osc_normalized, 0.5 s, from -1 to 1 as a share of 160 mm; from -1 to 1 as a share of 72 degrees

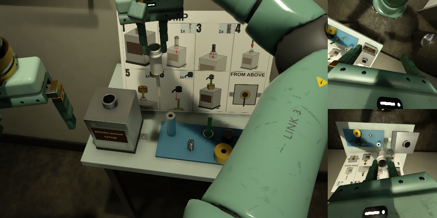R 510 -248 334, 0 0 -100, 0 100 0, 25. L 346 -39 337, 0 0 -100, 0 100 0, 110. Camera 74 -244 696, 61 -2 -79, -10 -99 -6

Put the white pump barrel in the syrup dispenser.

[0.063, 0.392, 0.056, 0.000, 0.000, 0.000, 1.00, 0.000, 0.000, 0.000, 0.000, 0.000, 0.000, -1.00]
